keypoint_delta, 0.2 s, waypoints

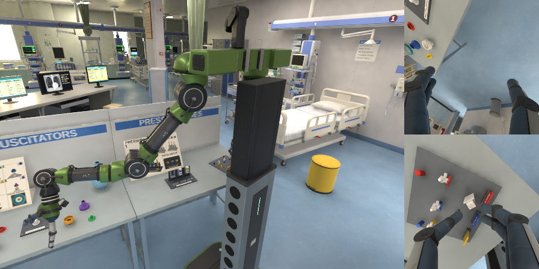R 293 870 1593, 0 100 0, 95 0 -31, 32, tips 0 -25 145, 12 24 146, -12 24 146. L -645 730 660, -45 88 -16, 82 34 -46, 126, tips 0 75 145, 12 -73 147, -12 -73 147. Base. Camera 1717, 1 39 92, 100 -2 0

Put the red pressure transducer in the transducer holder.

R500504500500500501500500501t500501500i500500500m500501500 L500500500i500500500m500500500 B500500500
